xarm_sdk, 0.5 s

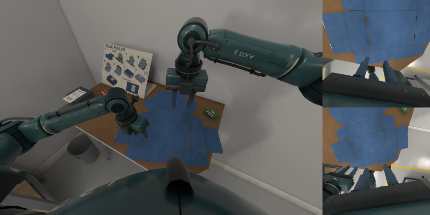R 416 -31 285, 0 0 -100, 0 -100 0, 41. L 375 125 129, 7 -19 -98, -32 -93 16, 40. Base. Camera 110 8 574, 70 7 -71, 10 -99 0
right.set_servo_cartesian([415.6, -30.5, 284.7, -180.0, 0.0, 0.0])
right.set_gripper_position(313)
left.set_servo_cartesian([374.5, 124.6, 129.2, 170.9, -7.5, -18.0])
left.set_gripper_position(311)
base.move(0.0, 0.0, 0.0)

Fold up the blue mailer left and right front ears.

right.set_servo_cartesian([415.5, -30.4, 284.6, -180.0, 0.0, 0.0])
left.set_servo_cartesian([361.3, 169.2, 102.1, 176.9, -1.9, -6.4])
base.move(-0.1, 0.2, 0.0)
